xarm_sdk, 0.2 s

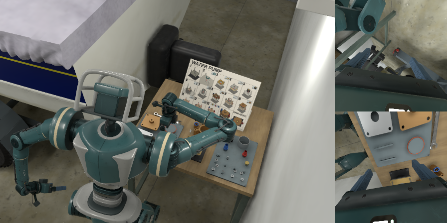R 373 -149 934, 0 0 -100, 99 -13 0, 110. L 82 390 557, 61 -46 -64, 18 87 -46, 110. Base. Camera -761 -391 2283, 67 15 -72, 27 -96 6
right.set_servo_cartesian([372.8, -149.2, 934.4, -179.8, 0.3, 82.6])
right.set_gripper_position(850)
left.set_servo_cartesian([82.4, 390.4, 556.8, -144.7, 37.8, -167.9])
left.set_gripper_position(850)
base.move(0.0, 0.0, 0.0)

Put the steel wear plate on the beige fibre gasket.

right.set_servo_cartesian([371.9, -97.7, 909.4, -180.0, -0.1, 82.1])
left.set_servo_cartesian([82.5, 390.4, 556.8, -144.7, 37.8, -167.9])
